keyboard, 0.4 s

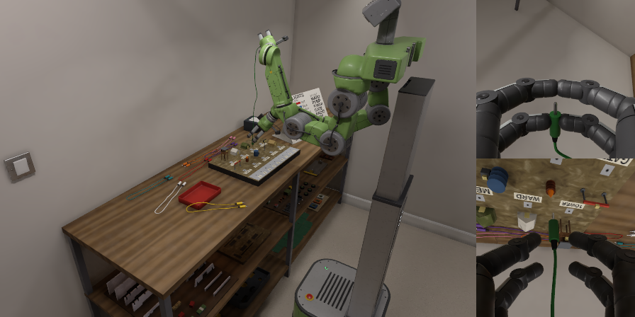R 76 727 1633, -58 78 23, -38 -1 -93, 27, tips 18 -22 146, 18 21 146, -18 22 146, -18 -22 146. L 143 237 1634, 7 -9 99, 50 86 4, 0, tips 18 6 130, 18 -4 130, -18 -11 128, -18 11 128. Base. Camera 921, 0 47 89, 100 0 0

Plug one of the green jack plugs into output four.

R> a10 r1 w4
